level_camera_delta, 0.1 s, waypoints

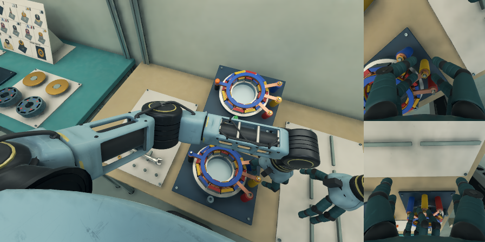R 378 544 97, -24 97 10, -38 0 -92, 112, tips 19 -66 132, 19 66 131, -19 66 131, -19 -66 131. L 266 555 160, 7 100 4, 51 0 -86, 26, tips 19 21 131, 19 -21 131, -19 -21 131, -19 21 131. Base. Camera 1531, 0 83 55, 100 0 0

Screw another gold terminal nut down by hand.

R500500500500500499500t500500500i500500500m500500500r500499500 L497504503500475500499i500501500m500500499r500500500 B500500500
